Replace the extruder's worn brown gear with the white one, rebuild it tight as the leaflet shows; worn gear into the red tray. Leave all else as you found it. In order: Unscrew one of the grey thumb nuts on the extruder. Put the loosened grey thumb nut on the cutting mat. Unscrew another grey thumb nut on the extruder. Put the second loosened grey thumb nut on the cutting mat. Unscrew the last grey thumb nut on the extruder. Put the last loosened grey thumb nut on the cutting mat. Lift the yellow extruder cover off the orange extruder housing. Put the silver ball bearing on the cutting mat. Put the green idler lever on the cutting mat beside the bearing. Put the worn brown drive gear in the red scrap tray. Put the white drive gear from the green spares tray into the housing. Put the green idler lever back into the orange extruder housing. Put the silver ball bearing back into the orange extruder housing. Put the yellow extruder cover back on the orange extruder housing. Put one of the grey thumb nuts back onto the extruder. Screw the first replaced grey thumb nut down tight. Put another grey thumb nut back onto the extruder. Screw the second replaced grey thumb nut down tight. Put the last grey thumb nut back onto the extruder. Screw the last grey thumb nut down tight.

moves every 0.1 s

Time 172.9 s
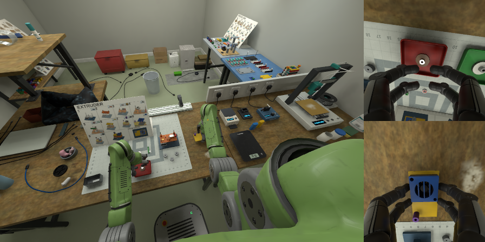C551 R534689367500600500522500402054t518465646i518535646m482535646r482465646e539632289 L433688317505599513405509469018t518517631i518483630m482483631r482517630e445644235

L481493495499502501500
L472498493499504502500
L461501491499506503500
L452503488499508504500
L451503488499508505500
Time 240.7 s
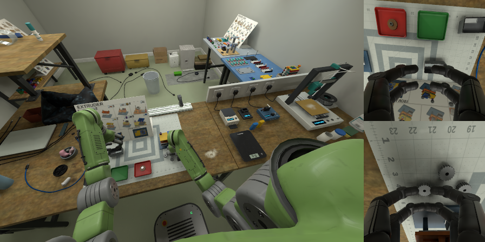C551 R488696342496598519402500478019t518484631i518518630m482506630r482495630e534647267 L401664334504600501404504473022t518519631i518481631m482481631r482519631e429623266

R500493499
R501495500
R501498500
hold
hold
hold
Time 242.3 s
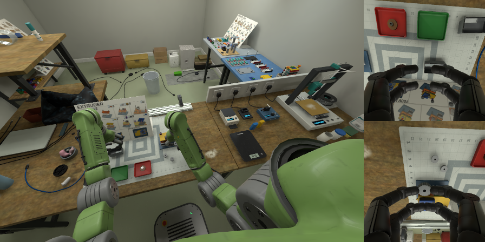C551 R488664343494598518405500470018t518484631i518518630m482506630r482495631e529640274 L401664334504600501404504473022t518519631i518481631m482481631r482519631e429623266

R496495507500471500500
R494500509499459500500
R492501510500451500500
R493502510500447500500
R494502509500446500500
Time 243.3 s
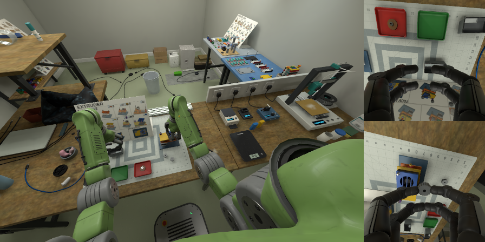C551 R482666352484598489551499414018t518484631i518518630m482506630r482495631e525626290 L401664334503600501404504473022t518519631i518481631m482481631r482519631e429623265

R503502509501445500500
R504502510501445501500
R505501511501446501500
R505501512501446500500
R505502514501446500500
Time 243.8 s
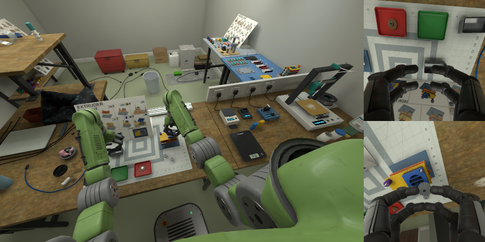C551 R485667358500598481600499496018t518484631i518518630m482506630r482495631e520613300 L401664334503600501404504473022t518519631i518481631m482481631r482519631e429623265

R505502514500447500500
R505501513500455500500
R504500511501464500500
R503500507501477501500
R502500502501488501500
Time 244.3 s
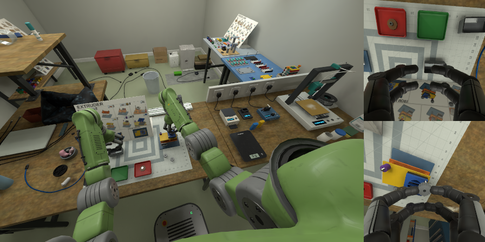C551 R487668364511598484582500558018t518484631i518518630m482506630r482495631e516606305 L401664334503600501404504473022t518519631i518481631m482481631r482519631e430623265

R502499500
hold
hold
hold
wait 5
R502503499
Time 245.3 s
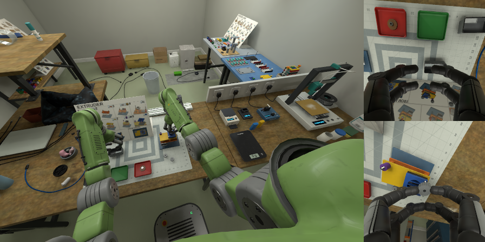C551 R487668364511598485581500559018t518484631i518518630m482506630r482495631e516606305 L401664334503600501404504473022t518519631i518481631m482481631r482519631e430623265

R503507499
R503509499
R502508498
R501505498
hold
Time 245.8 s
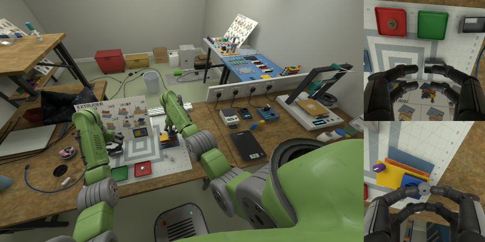C551 R488672364511598485581500559018t518484631i518518630m482506630r482495631e516608304 L401664334504600501404504473022t518519631i518481631m482481631r482519631e430623265

hold
hold
R501500499
hold
hold
hold
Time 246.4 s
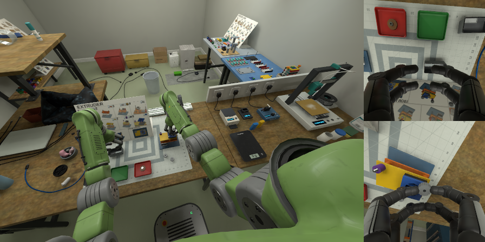C551 R488672364511598485581500559018t518484631i518518630m482506630r482495631e516608304 L401664334504600501404504473022t518519631i518481631m482481631r482519631e430623265

R502499499500494500500
R503500500500489500500
R503501500500487500500
R502501500500488500500
R502501500500492500500
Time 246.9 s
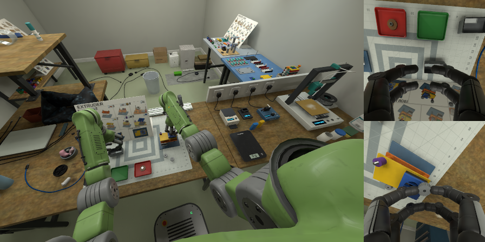C551 R488672365514598487570500571018t518484631i518518631m482506630r482495631e516607304 L401664334504600501404504473022t518519631i518481631m482481631r482519631e430623265

hold
hold
R501501498500506500500
R499501498500516500500
R497501497500534500500
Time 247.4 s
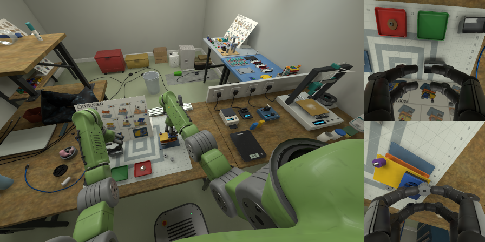C551 R488673365513598486575500566018t518484630i518518630m482506630r482495631e516608305 L401664334504600501404504473022t518519631i518481631m482481631r482519631e430623265

R494501496500551500500
R493500497500560500500
R492500498499562500500
R492501500499563500500
R492501502500562501500
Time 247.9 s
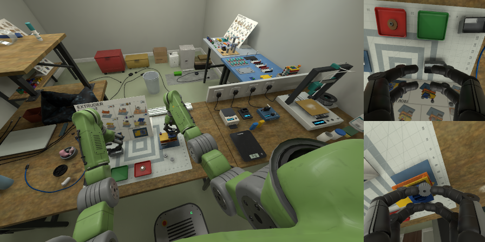C551 R483673364495598482596499471018t518484630i518518630m482506630r482495631e519615305 L401664334504600501404504473022t518519631i518481631m482481631r482519631e429623265

R493500504500562501500
R495500505500562501500
R496500506500562500500
R498500507499562500500
R499500507500562501500
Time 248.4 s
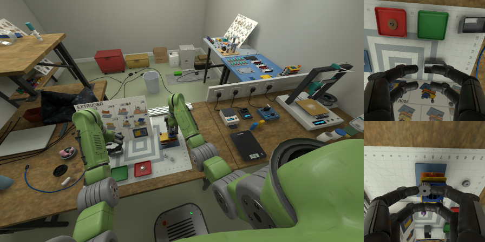C551 R480673368482598497515499401018t518484630i518518630m482506630r482495631e522626300 L401664334504600501404504473022t518519631i518481631m482481631r482519631e429623265

R501500507500562501500
R503500506500562501500
R505500506500562500500
R506500505500561500500
R507500503500561500500
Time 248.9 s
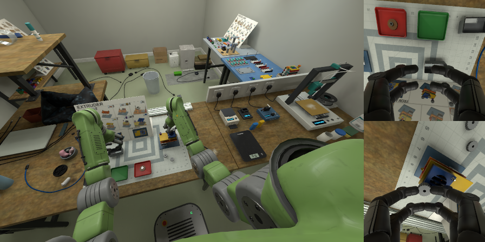C551 R482673372489598515418500443018t518484630i518518630m482506630r482495631e522631295 L401664334503600501404504473022t518519631i518481631m482481631r482519631e429623265

R508500501500561500500
R509500500500562500500
R509500498500562500500
R508500496500562500500
R507500494500562500500
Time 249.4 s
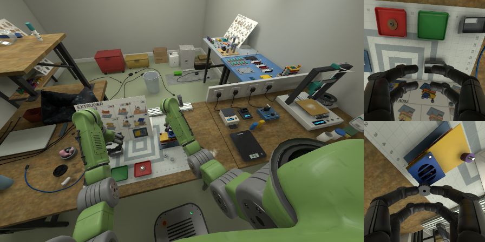C551 R487673372508598517412499548018t518484631i518518630m482506630r482495631e518631297 L401664334503600501404504473022t518519631i518481631m482481631r482519631e429623265

R506500493500562500500
R505500492500562499500
R503500491500562499500
R501500490500561500500
R500500491500558500500
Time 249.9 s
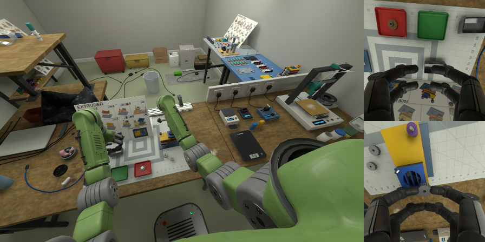C551 R489673368519598500504499600018t518484630i518518630m482506630r482495631e515628302 L401664334503600501404504473022t518519631i518481631m482481631r482519631e429623266

R500500494499537500500
R500500497499514500500
hold
R501500499500500500500
hold
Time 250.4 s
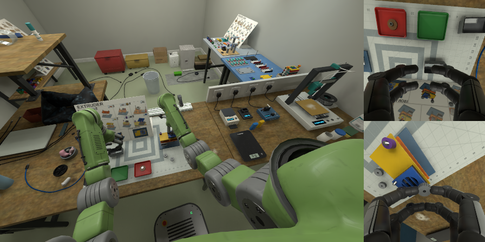C551 R489673366518598494537499593018t518484630i518518630m482506630r482495631e515626304 L401664334503600501404504473022t518519631i518481631m482481631r482519631e429623265

R501499499500499500500t500506497i500492497m500491495r500509495
R501499500500494500500t500502499i500497499m500497498r500503498
R501498501500489500500t500499500i500501500m500501500r500499500
R501497500500491500500t500499500
R501496499t500498500i500502500m500502500r500498500
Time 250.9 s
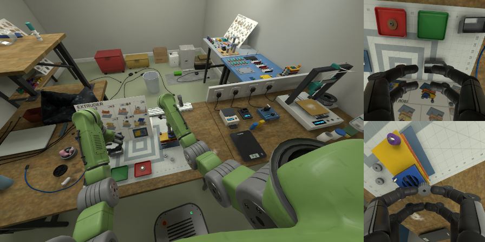C551 R489672367518598496527499596022t518482631i518519631m482507631r482493631e515627303 L401664334504600501404504473022t518519631i518481631m482481631r482519631e430623265

R501496499500499500500t500498500i500502500m500502500r500498500
R501496500500495500500t500495500i500505500m500507500r500493500
R501497503500474500500t500494500i500507500m500514500r500486500
R501498506500452501500t500497500i500504500
R500499507500441501500t500501500i500500499
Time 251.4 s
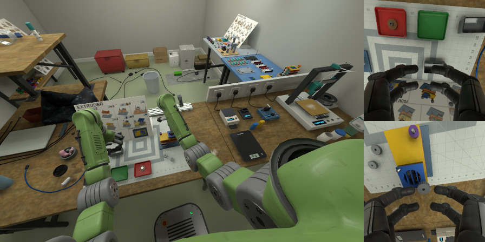C551 R489671369518598504480500598033t518476631i518525631m482520631r482480631e515627301 L401664334504600501404504473022t518519631i518481631m482481631r482519631e430623265

R498500506500439501500t500502500i500497500
R496499506500439500500i500497500
R495499505500439500500
R493499504499439500500e507499495
R492500502499438500500
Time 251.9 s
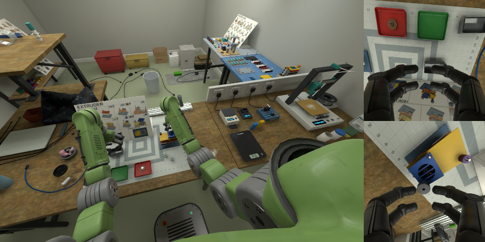C551 R486671373504599516403500525029t518478631i518522631m482522631r482478631e518630297 L401665334504600501404504473022t518519631i518481631m482481631r482519631e430623265

R492500500499439500500
R493500498499439501500
R493499496499439500500
R494499494500438500500
R495499493500439500500
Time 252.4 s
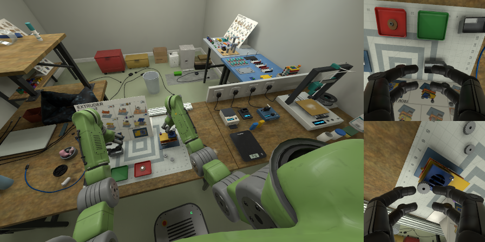C551 R481671371488599510435500424029t518478631i518522631m482522631r482478631e521628297 L401665334504600501404504473022t518519631i518481631m482481631r482519631e429623265

R497500491500439499500
R498499491500438499500
R499499491500438499500
R502499491500439499500
R504499491500439499500
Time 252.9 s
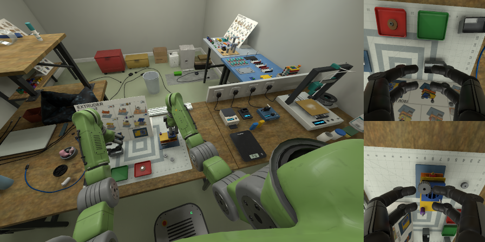C551 R480672366488599494540500408029t518478631i518522631m482522631r482478631e521623300 L401665334503600501404504473022t518519631i518481631m482481631r482519631e430623265

R506499491500438500500
R507499492500438500500
R508500494501438499500
R508499496501438500500e495481502
R509500498501439500500e496482501
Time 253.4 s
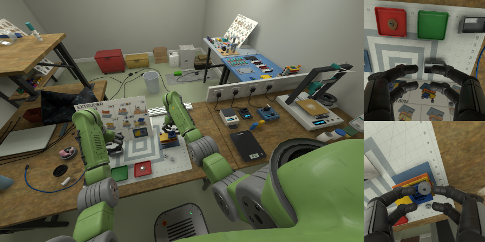C551 R484672363500599487600500496029t518478631i518522631m482522631r482478631e519614302 L401665334503600501404504473022t518519631i518481631m482481631r482519631e430623265

R509500500501439500500
R509500502501438500500
R508500503501443500500
R506500502501463500500
R503499500500486500500
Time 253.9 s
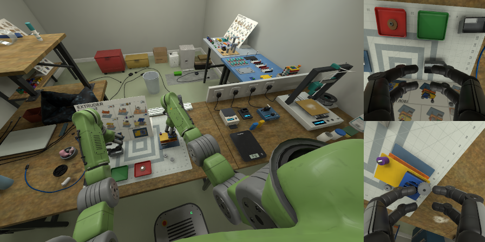C551 R488672365509599493566499575029t518478631i518522631m482522631r482478631e518609300 L401665334504600501404504473022t518519631i518481631m482481631r482519631e430623265

hold
hold
R500500499t500503500i500497500m500497500r500504500
Rt500505500i500495500m500495500r500506500
Ri500495500m500495500
R501499499500501500500t500503500i500495500m500495500r500505500
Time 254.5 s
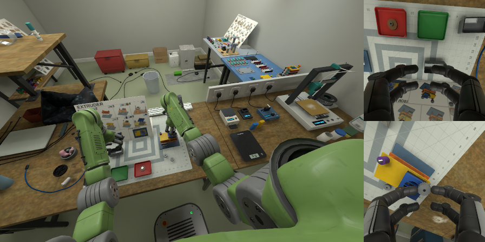C551 R488672365509599493567500575022t518482631i518519631m482518631r482483631e518609301 L401665334504600501404504473022t518519631i518481631m482481631r482519631e430623265

Rt500499499i500498499m500498499r500502499
R501499498500502500500t500501498i500495497m500496497r500504497
R500499498500507500500t500504497i500492495m500494496r500507495
R499499497500514500500i500491495m500494496
R497499496500532500500t500503500i500494499m500497500r500503500
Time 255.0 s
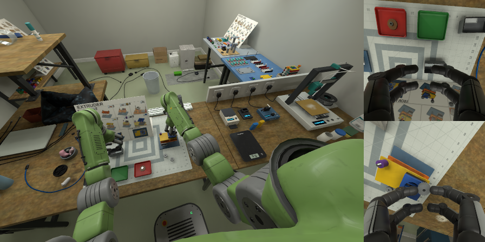C551 R488672365508599492574499567020t518482630i518517630m482511627r482490627e518609301 L401665334503600501404504473022t518519631i518481631m482481631r482519631e429623265

R494500495500550500500t500504499i500494498r500501501
R493500496500560500500i500493498m500499501
R492500497500562500500i500491496m500498499r500502499
R492501499500562500500t500505498m500497499
R492501501500561501500t500508497i500488495m500495498r500505498
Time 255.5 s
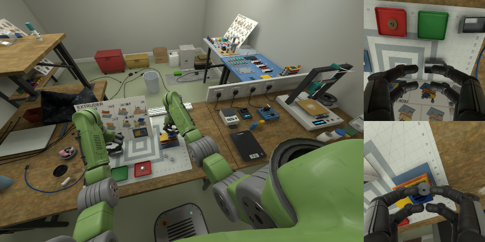C551 R483672364497599489596499471019t518483630i518518630m482509627r482492627e519615301 L401665334503600501404504473022t518519631i518481631m482481631r482519631e429623265

R493500503500561501500i500487494m500495498r500505498
R494500504500561500500i500487495
R495501505500562500500t500506497i500488496m500499500r500501500
R497501506500562501500t500505497i500491496m500501501r500499501
R498501507500562501500t500504498i500492497m500503502r500498502
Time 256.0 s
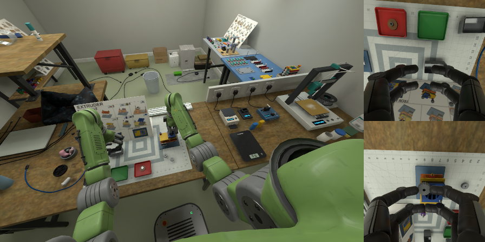C551 R480672367488599498516500401019t518483631i518517631m482507627r482494627e520623300 L401664334503600501404504473022t518519631i518481631m482481631r482519631e429623265

R500501507500561500500t500504498i500494498m500503502r500497502
R502501507500561500500t500503499m500503502
R504501507500561501500i500495499m500503501r500497501
R506501506500562501500i500496499
R507501505500562500500t500503499r500498501
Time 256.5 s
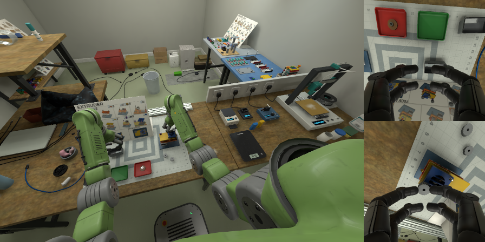C551 R482672372492599509418499442019t518482631i518517631m482512630r482490629e520628299 L401664334503600501404504473022t518519631i518481631m482481631r482519631e429623266

R508501503500562500500i500495499m500500499r500501500
R509501501501562500500t500505497i500493497m500497498r500503498
R509501498501561499500t500506497r500503498
R509501496500561499500i500493498
R509501494500562500500m500499500
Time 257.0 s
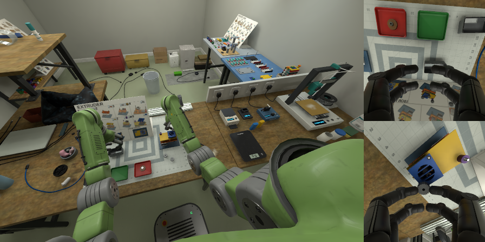C551 R486672372505599511412499548019t518482631i518516630m482509628r482492628e518629299 L401665334503600501404504473022t518519631i518481631m482481631r482519631e429623265

R508501493500562500500
R506501492500562499500
R504501491500562499500
R502501490500562499500t501505498i500494498r500500501
R501501490499557499500t501504498m500501501r500499501
